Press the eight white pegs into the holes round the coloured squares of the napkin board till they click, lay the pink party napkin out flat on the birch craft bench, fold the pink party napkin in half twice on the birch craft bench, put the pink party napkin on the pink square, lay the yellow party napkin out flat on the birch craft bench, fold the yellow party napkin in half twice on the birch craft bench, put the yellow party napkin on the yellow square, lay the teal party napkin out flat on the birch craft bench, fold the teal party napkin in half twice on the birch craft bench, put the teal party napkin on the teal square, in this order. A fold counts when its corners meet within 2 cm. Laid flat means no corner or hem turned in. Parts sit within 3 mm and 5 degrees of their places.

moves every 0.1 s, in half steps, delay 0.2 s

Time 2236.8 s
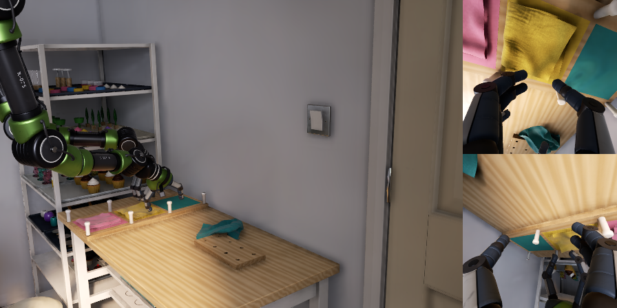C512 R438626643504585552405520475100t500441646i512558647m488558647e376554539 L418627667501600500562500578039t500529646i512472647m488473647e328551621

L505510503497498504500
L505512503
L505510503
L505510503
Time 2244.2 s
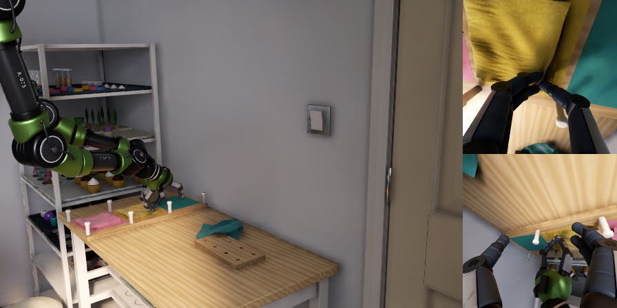C512 R438626643504585552405520475100t500441646i512558647m488558647e376554539 L422641670495600496572507569000t500506643i512494645m488494645e342543629

L500490500
hold
hold
hold
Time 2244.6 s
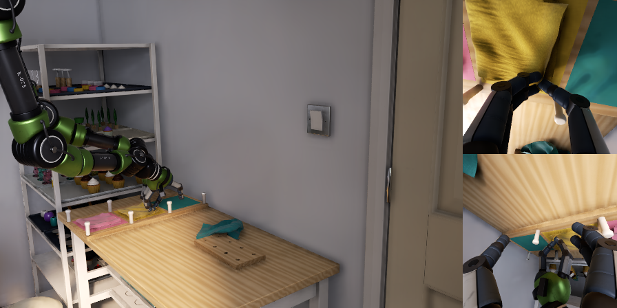C512 R438626643504585552405520475100t500441646i512558647m488558647e376554539 L422639670495600496572507569000t500506643i512494645m488494645e342543629

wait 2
L500498500
L502498502
hold
L502498502
L502498502
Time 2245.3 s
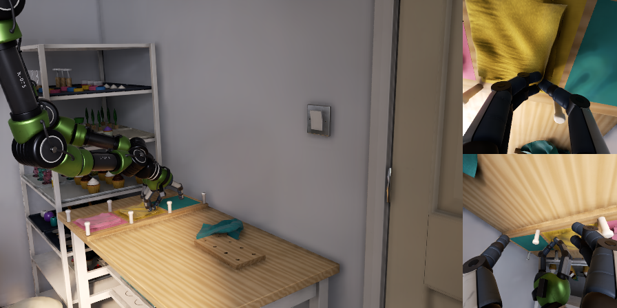C512 R438626643504585552405520475100t500441646i512558647m488558647e376554539 L423639671495600496572507569000t500506643i512494645m488494645e342543629

L502496502
L502496502
L504498503
L503498505
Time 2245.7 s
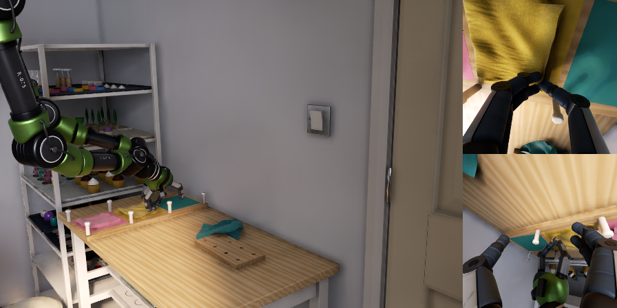C512 R438626643504585552405520475100t500441646i512558647m488558647e376554539 L423639671495600495572507569000t500506643i512494645m488494645e343543629

hold
hold
hold
hold
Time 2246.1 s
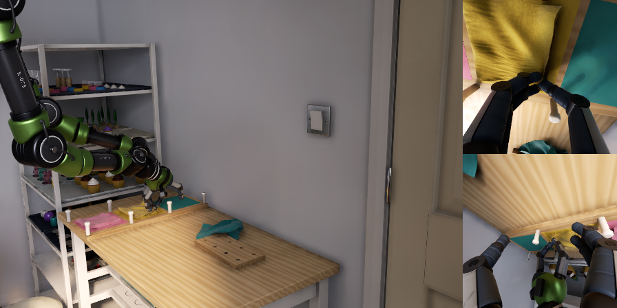C512 R438626643504585552405520475100t500441646i512558647m488558647e376554539 L424639672495600496572507569000t500506643i512494645m488494645e344542630

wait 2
L500498498
Lt500502500i500497500m500498500
L502498500t500511502i500490501m500490501
L504498503t500516502i500485501m500485501
L504496503i500487501
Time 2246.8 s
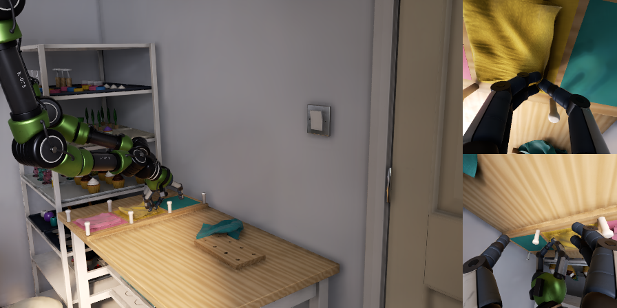C512 R438626643504585552405520475100t500441646i512558647m488558647e376554539 L424639672495600496572507569000t500507643i512493645m488493645e345541630

L505496503
L505496503
L504498503
L504496503t500501500
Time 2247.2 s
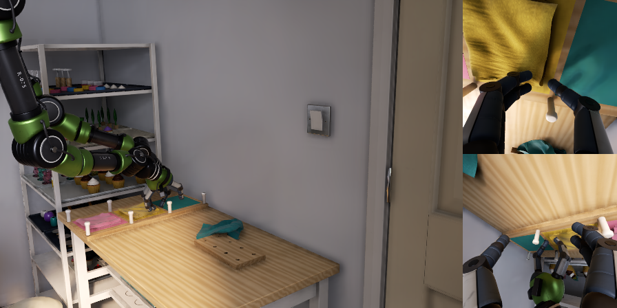C512 R438626643504585552405520475100t500441646i512558647m488558647e376554539 L425639673495600495572507569026t500522645i512479646m488479646e346540631

L503496505
hold
L502496502
hold
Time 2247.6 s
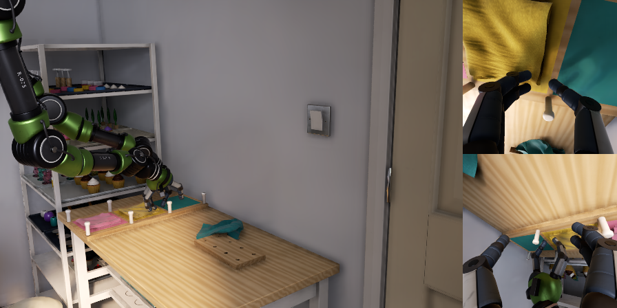C512 R438626643504585552405520475100t500441646i512558647m488558647e376554539 L426639674495600495572507569027t500523645i512479646m488479646e348539632

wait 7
L496498499
hold
hold
hold
L496488497t500504500i500495500m500495500
L497478495t500513500i500487500m500487500
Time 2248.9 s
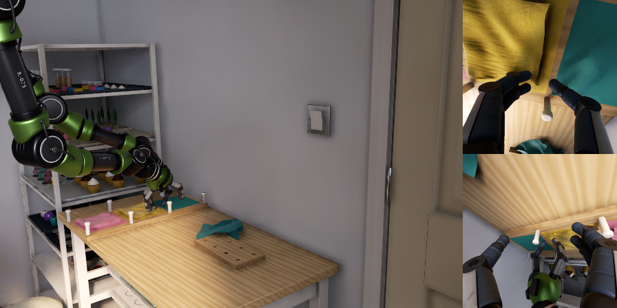C512 R438626643504585552405520475100t500441646i512558647m488558647e376554539 L426639674495600495572507569027t500523645i512478646m488479646e348539632

L497468495t500521500i500479500m500479500
L495462493t500526500i500474500m500474500
L490462488503500495500t500520500i500479500m500479500
L488464479509498487500
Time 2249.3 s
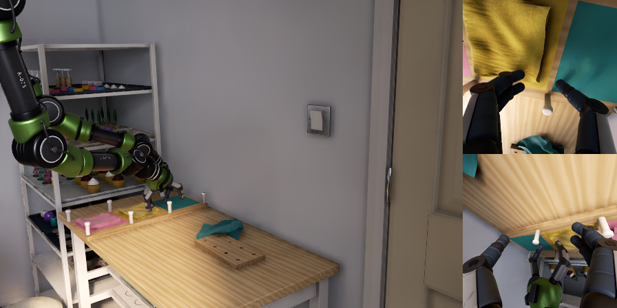C512 R438626643504585552405520475100t500441646i512558647m488558647e376554539 L426635674495600496572507569056t500538646i512464647m488464647e346541631

L485468473511496484500
L482470470514494482500
L482470470514494480500
L482472470514496480500
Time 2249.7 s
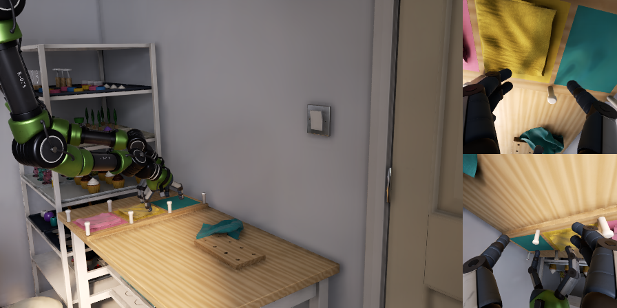C512 R438626643504585552405520475100t500441646i512558647m488558647e376554539 L425630671501600500571499570088t500553646i512448647m488448647e337547626

L485476473511496484500
L486482479511496488500
L491488486
L495494493
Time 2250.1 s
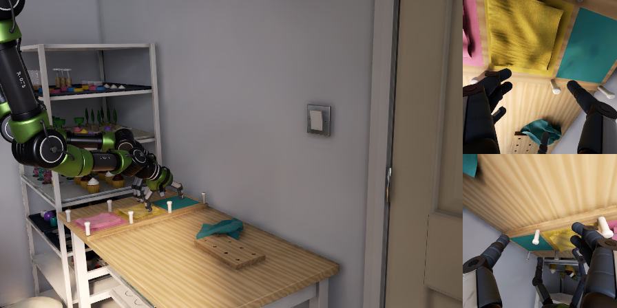C512 R438626643504585552405520475100t500441646i512558647m488558647e376554539 L422625666512599508568486572089t500554646i512448647m488448647e326552619

L498498498500500498500
hold
hold
hold
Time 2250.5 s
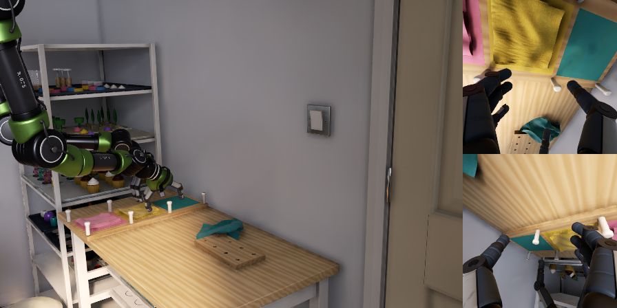C512 R438626643504585552405520475100t500441646i512558647m488558647e376554539 L422624665514599510568483572089t500554646i512447647m488448647e323553618

hold
L498498498
hold
L500500498
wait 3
B500499500
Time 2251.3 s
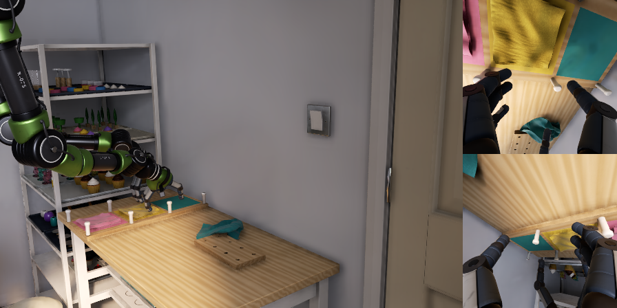C512 R438626643504585552405520475100t500441646i512558647m488558647e376554539 L422625665514599510568483572089t500554646i512447647m488448647e323553618

B500491500
L498498498 B500477500
B500463500
B500455500
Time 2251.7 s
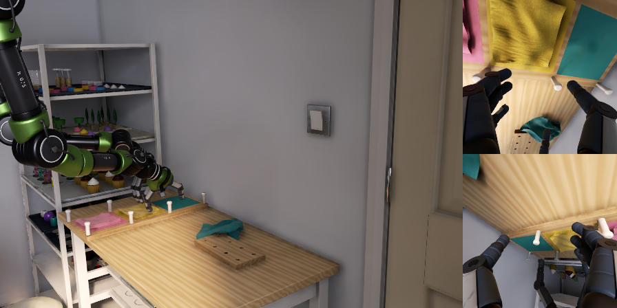C512 R439626641504585552405520475100t500441646i512558647m488558647e377554538 L423625664514599509567483572089t500554646i512447647m488448647e324553617

R506498489502500502500 B500455500
B500463500
R495498505 B500477500
hold
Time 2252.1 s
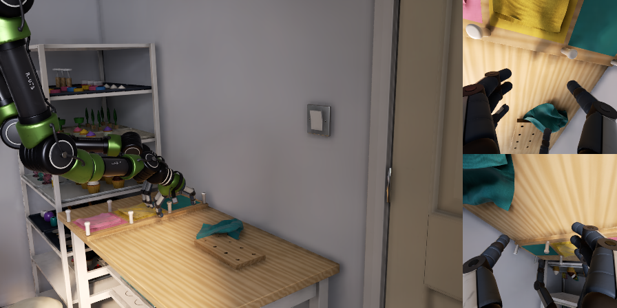C512 R452626624503585553405519476100t500441646i512558647m488558647e387554523 L436624647514599510568483572089t500554646i512447647m488448647e334553602

hold
hold
hold
hold
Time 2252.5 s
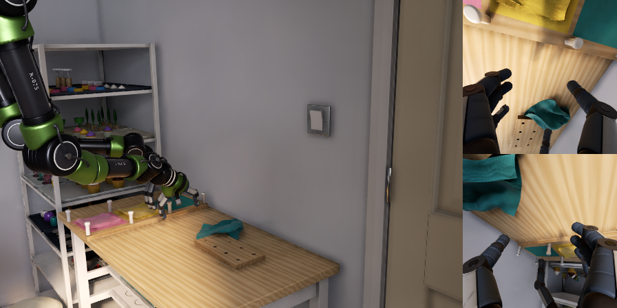C512 R453626623504585552405519475100t500441646i512558647m488558647e391554519 L436625645514599510567483572089t500554646i512447647m488448647e338553598

hold
hold
hold
hold
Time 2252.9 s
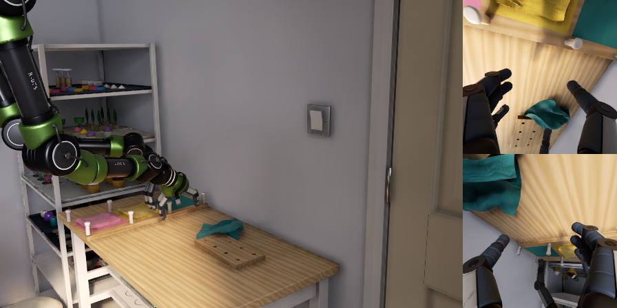C512 R453626622503585552405519476100t500441646i512558647m488558647e391554519 L437625645514599510568483572089t500554646i512447647m488448647e338553598

hold
hold
hold
hold
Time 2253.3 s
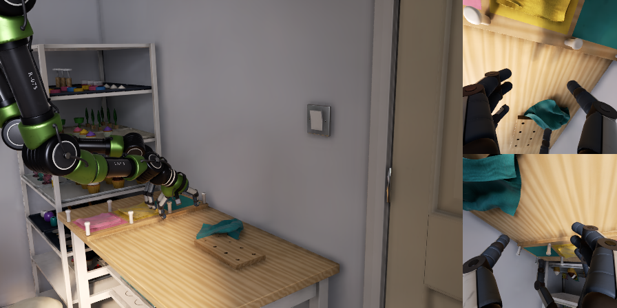C512 R453626623504585552405519475100t500441646i512558647m488558647e391554519 L437625645514599510567483572089t500554646i512447647m488448647e338553598

R506496491496500497500 L505498493t500506500i500494500m500494500
R514494482493502495500 L510498490500500498500
R524492472487502491500 L517498487501500496500
R529490465484504491500 L522498482501500496500
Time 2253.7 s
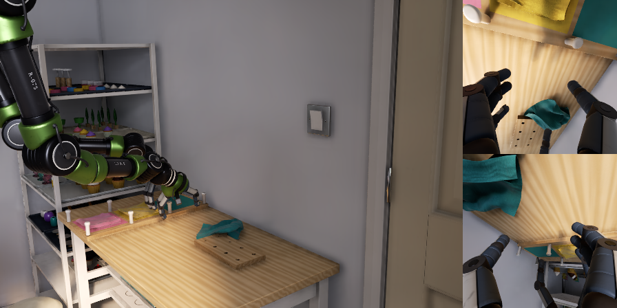C512 R454625622504586552405520475100t500441646i512558647m488558647e391554519 L437625644514599510567483572094t500556646i512445647m488445647e338553598

R534488462482504488500 L527500479501500494500
R536486460482504488500 L529500477
R538488461482504488500 L529500477501500494500
R540492461482504488500 L529498477501500494500
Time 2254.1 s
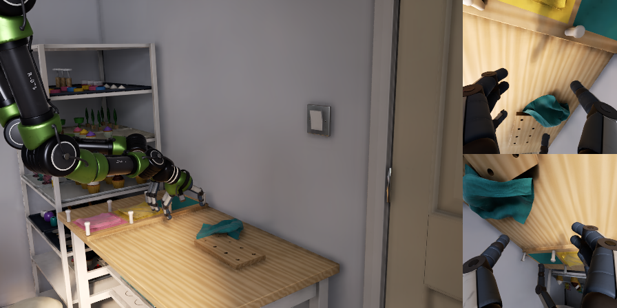C512 R459624617510589544406523475100t500441646i512558647m488558647e391554518 L441625642516598510567481572100t500559646i512442647m488442647e340552598

R542494463484506489500 L527498477
R542498463486506489500 L529496477501500494500
R542498465485506491500 L531498478
R543498466485508491500 L529498477499500494500
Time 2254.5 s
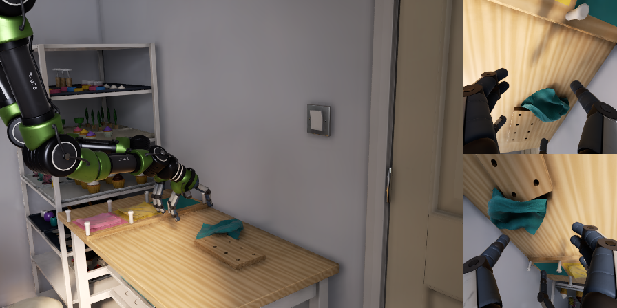C512 R466623610517592534407527475100t500441646i512558647m488558647e392554518 L446625638519598511566479572100t500559646i512442647m488442647e343551597

R543500468485508491500 L529498479
R541502467488508489500 L527496479499500494500
R534502472489506492500 L522496482
R527502477491504494500 L515498485501500496500
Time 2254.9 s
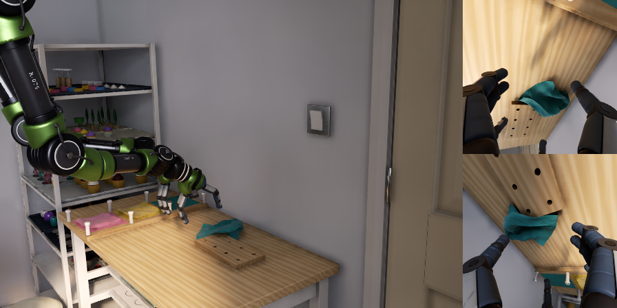C512 R474623605523594526407529477100t500441646i512558647m488558647e393554519 L452625635522597511566477572100t500559646i512442647m488442647e347550597

L510498490
R505500493496502497500
hold
hold
